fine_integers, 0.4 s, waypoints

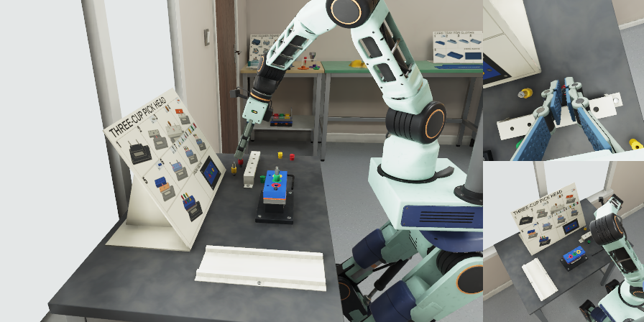R 493 -155 903, 34 -1 -94, -7 -100 -1, 9. Camera 389 923 1314, 9 -92 -38, -100 -8 -2
49269,-15496,90340,-30892,1069,-5500,855

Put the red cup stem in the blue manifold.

48314,-12975,101220,-30894,-74,-5342,0
